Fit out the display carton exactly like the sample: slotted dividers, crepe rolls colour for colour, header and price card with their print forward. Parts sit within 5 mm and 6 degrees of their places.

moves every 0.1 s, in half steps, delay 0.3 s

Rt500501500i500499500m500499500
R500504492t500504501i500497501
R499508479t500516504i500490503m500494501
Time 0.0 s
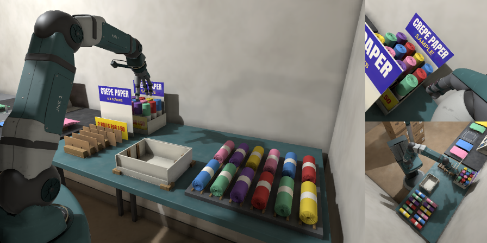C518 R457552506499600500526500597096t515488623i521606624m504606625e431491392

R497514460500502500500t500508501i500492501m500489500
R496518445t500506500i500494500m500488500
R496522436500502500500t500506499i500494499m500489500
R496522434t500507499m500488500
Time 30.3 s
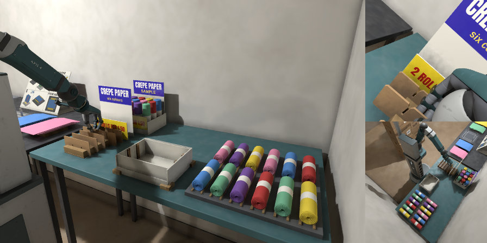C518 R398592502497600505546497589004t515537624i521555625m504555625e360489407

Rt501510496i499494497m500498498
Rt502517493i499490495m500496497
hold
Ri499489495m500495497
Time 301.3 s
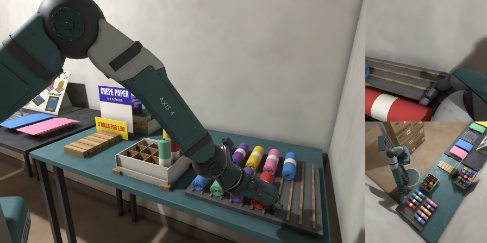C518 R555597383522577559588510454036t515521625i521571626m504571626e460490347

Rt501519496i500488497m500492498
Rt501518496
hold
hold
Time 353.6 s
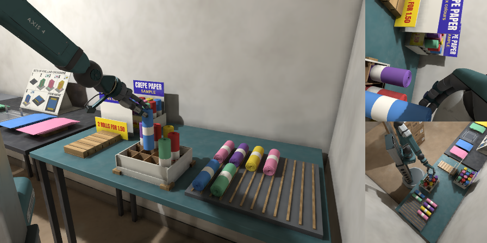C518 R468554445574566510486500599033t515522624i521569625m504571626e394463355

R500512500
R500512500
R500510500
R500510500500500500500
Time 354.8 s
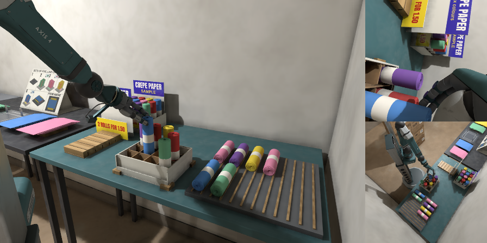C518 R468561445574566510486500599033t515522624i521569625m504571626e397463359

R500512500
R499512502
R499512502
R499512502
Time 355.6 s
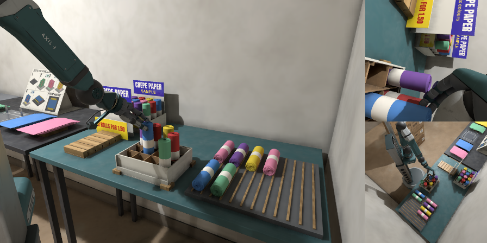C518 R468567445574567510486500599033t515522624i521569625m504571626e400464363

R500506500t499516496i500490497
hold
hold
R500500500t500517496m501492497
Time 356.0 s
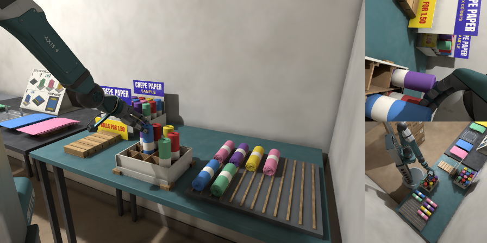C518 R468569445574567510486500599033t515522624i521569625m504571626e401465365

R500504500t501518496i500490498
R500510500
R500510500
R501508498
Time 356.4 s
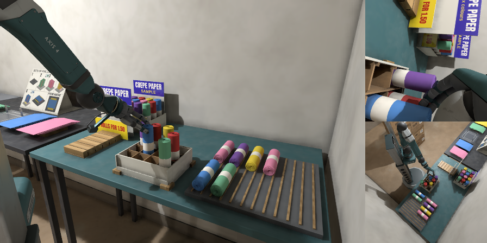C518 R468569445574567510486500599033t514522624i521569625m504570626e401465365

R501506498
R500504500
R500502500
Rt502517496
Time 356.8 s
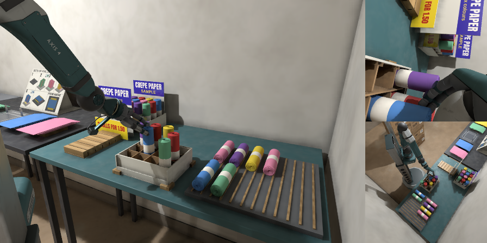C518 R468571445574566510486500599033t514522624i522569625m504571625e402465366

hold
hold
Rt501510498i500494499m500496499
Rt500502500i500499500m500499500
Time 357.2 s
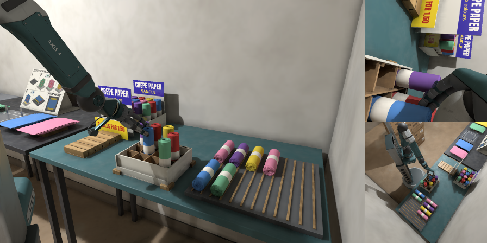C518 R468572445574566510486500599033t514522624i522569625m504571625e403465367

Rt499498500i500502500m500502500
Rt499496500i500504500m500504500
Rt499496500i500505500m500505500
Rt500497500
Rt500499500i500503500
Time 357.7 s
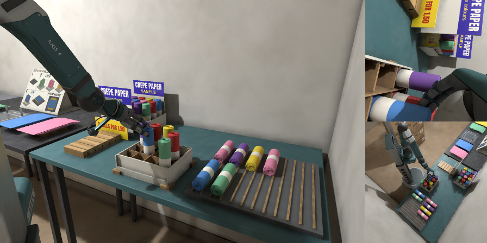C518 R468572445574566510486500599035t515520624i522570626m504571626e403465367

Rt501500500i499502500
R500498500
R500492500
R500482500
R500472500
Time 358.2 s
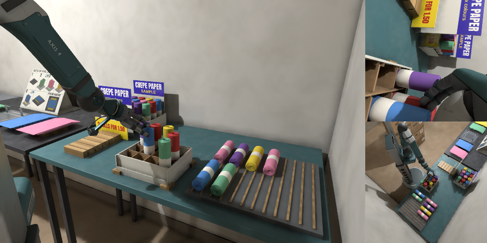C518 R468571445574566510486500599044t514517624i522575626m504576626e403465367

R501464498
R501462498
R500466500
hold
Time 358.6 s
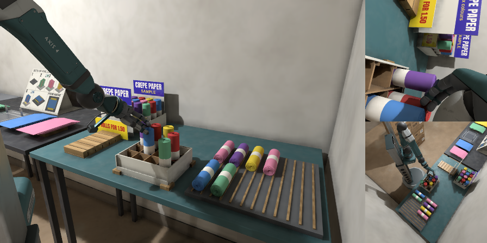C518 R468568445574566510486500599044t515517624i521576626m504576626e401464364

R500494500
hold
hold
R506500497502506504500
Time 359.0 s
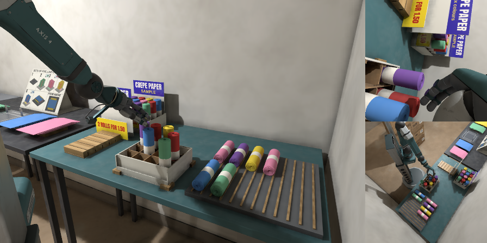C518 R468562445574566510486500599044t515517624i521576626m504576626e397463360

R514498492506512510500
R520496486510518515500
R523494481512522519500
R527494481514526520500
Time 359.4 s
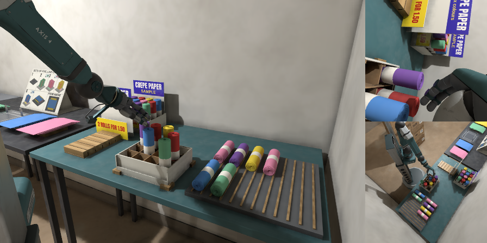C518 R468562444573567510487499599044t515517624i521576626m504576626e397463360

R530494480514526520500
R531494479514526520500
R532494477514526520500i500501500
R532494477514528520500
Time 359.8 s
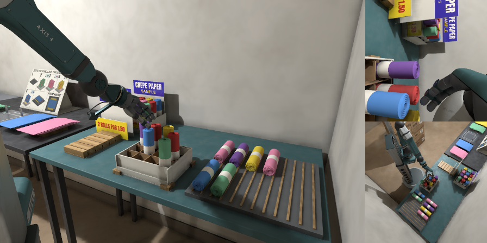C518 R473561441565575505503490599044t515517624i521576626m504576626e398463359

R531494479516528521500
R529496478515526518500
R531496479516526516500
R532496477515528518500
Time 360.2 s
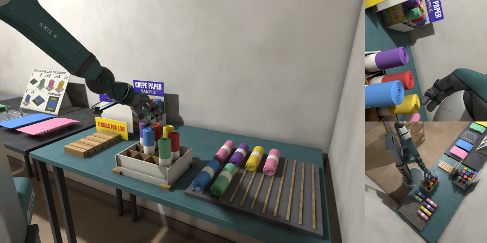C518 R479560437554584502524482595044t515517624i521576626m504576626e398463358

R530498476517528519500
R530498476516528516500
R531498474516528516500
R533500475516528516500
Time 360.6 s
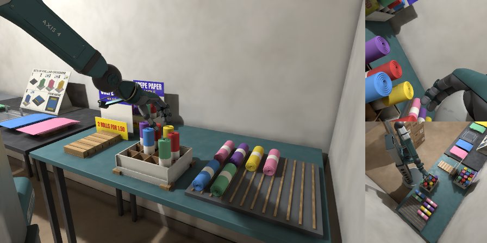C518 R484560432542591503545476586044t515517624i521577626m504576626e400463358

R531502474517528515500
R532502472517528515500
R534502473517528515500
R534502473517528515500
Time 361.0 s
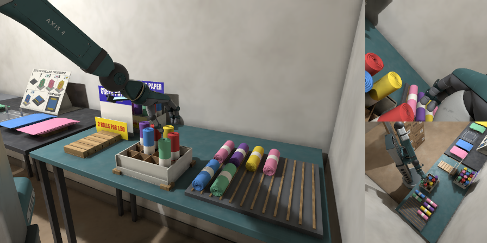C518 R490559428531595507565474572044t515517624i521577626m504576626e401464358

R533504475517528515500t500499500m500501500
R531506474517528515500
R532508472518528513500
R533510471518528513500
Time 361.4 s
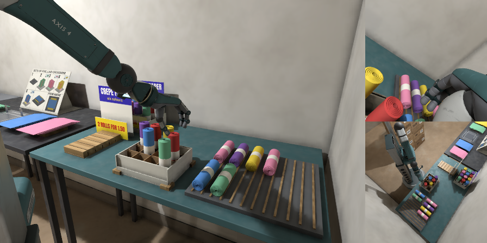C518 R496560423523596514580474553044t515517624i521577626m504576626e404464359

R533512471518528513500
R533512471518528513500
R533512471518528513500
R531514470519528511500
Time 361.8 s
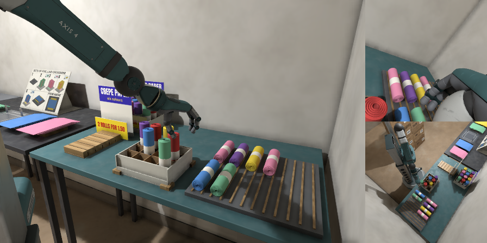C518 R503562418516596523592477533046t515516624i521577626m504577626e408465360

R532516468519528511500
R532518468519528511500
R532518468519528511500
R534518469519528511500
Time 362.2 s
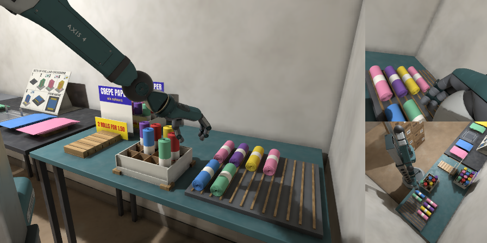C518 R509564413513594533598483510046t515516624i521577626m504577626e412466360

R534520469519530511500
R534522469519530511500
R534522469520528509500
R532526468520528509500
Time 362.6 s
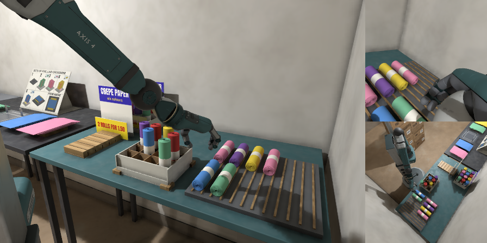C518 R516568407513589543599492488046t515516624i521577626m504577626e418468361

R531534470520528509500
R528540472517524507500
R523544476513520505500
R513548486507512504500
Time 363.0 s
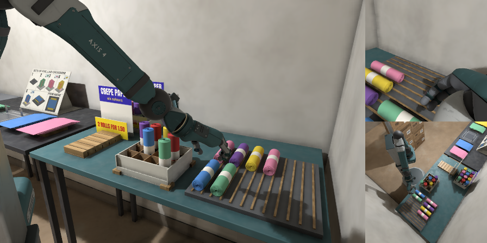C518 R523573402516583553594503467046t515516624i521577626m504577626e424470361

R506548494
R502542497500502500500
R499532497
R499518497
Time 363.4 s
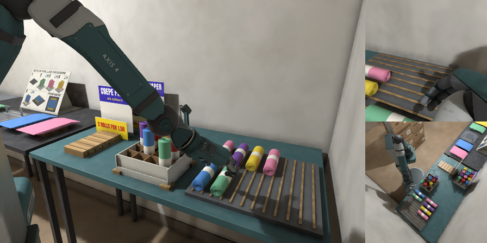C518 R528582398520579558588511455046t515516624i521577626m504577626e432475362

hold
R500502500
hold
hold
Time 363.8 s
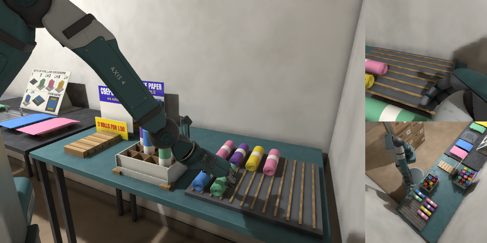C518 R528589398520578559588511454046t515516624i521577626m504577626e437478363

R501502498
R501506498
R503510499
R503512499
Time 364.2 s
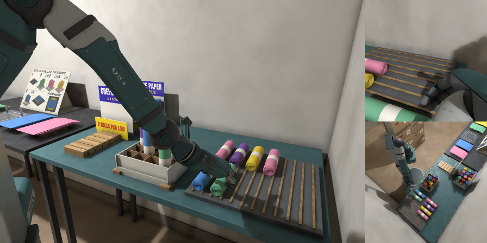C518 R528589398520578559588511454046t515516624i521577626m504577626e437478363

R500512500
R500510500
R500510500
R501510498
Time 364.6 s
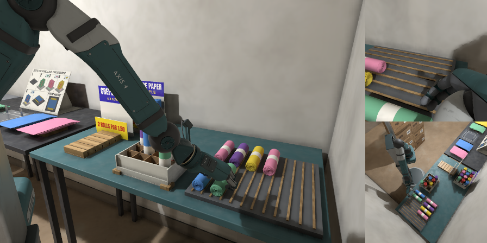C518 R528591397520579558588511454046t515516624i521577626m504577626e438479363

R501510498
R500510500
R500512500
R499512502
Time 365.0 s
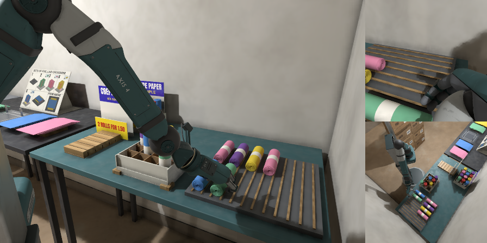C518 R528593397520579558588511454046t515516624i521577626m504577626e440480363

R500512500
R500510500
R500508500
hold
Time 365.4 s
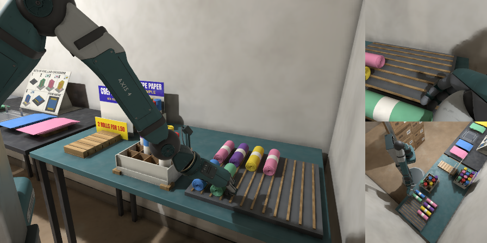C518 R528596397520579558588511454046t515516624i521577626m504577626e441481364

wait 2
Rt500505500i500495500m500494499
hold
Rt500505500i500495500m500494500
Rt500504500i500495500m500495500
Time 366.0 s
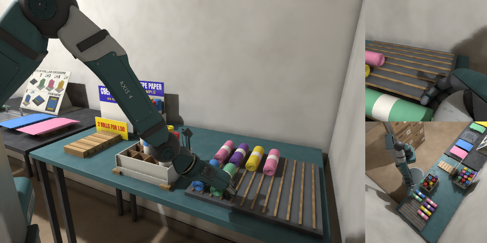C518 R528597397520579558588511454046t515516624i521577626m504577626e442482364

Rt500499500i500499500m499500500
Rt501506499i500496499m500498499
Rt501514497i500492498m500496498
Rt501519496i500489497m501494498
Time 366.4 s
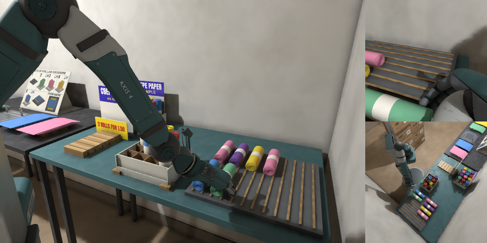C518 R528597397520579558588511454036t515521624i521571626m504572626e442482364

hold
Rt501518496i499488497m500493498
hold
hold
R500494500
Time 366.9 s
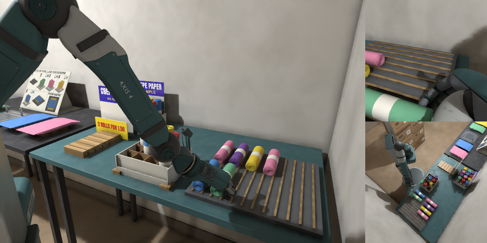C518 R528597397520579558588511454033t515523624i521569625m504571625e442482364

R500488500
R500480500
R500474500
R500472500
R498472499
R500470500
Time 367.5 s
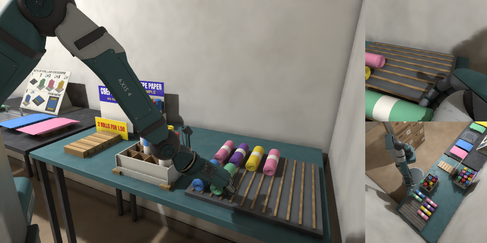C518 R528595397520579558588511454033t515523624i521569625m504571625e441481364

R500472500
R499482502
hold
hold
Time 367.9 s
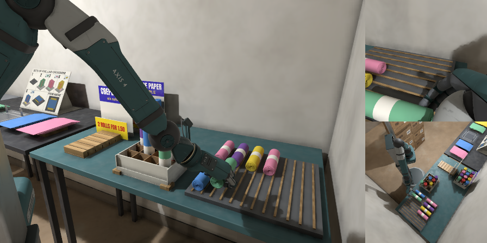C518 R528589397520579558588511454033t515523624i521569625m504571625e437478363

hold
R495490504498496499500
R491480508495492497500
R484464512491488495500
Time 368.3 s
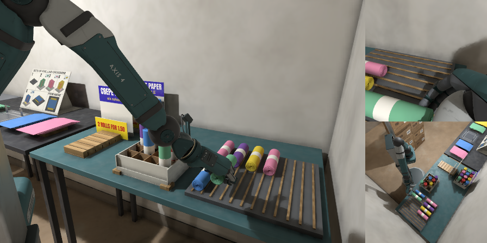C518 R528587397520579558588511454033t515523624i521569625m504571625e436477362

R479452516489484496500
R474438522485480494500
R468428528483474493500
R462420533482472492500
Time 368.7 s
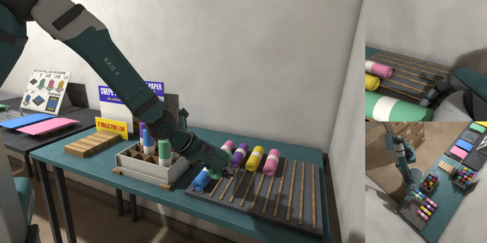C518 R526581399519581556591507460033t515523624i521569625m504571625e432475362

R460416537480470491500
R461420535480470491500
R462426533480470491500
R465434533481470489500
